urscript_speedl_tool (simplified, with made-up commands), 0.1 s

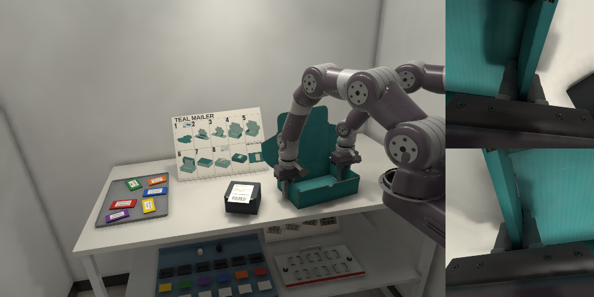R 438 636 1025, 0 100 0, -96 0 -29, 14. L 199 637 953, 0 100 0, -96 0 -29, 14. Base. Camera 659, -4 41 91, 100 9 0

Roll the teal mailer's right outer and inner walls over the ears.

right: speedl(in_tool([0.003, 0.000, 0.003, -0.01, -0.01, -0.03]), a=5)
right: rq_move(228)
left: speedl(in_tool([-0.004, 0.001, 0.003, 0.00, 0.00, 0.00]), a=5)
left: rq_move(229)
set_base([0.000, 0.000, 0.00])
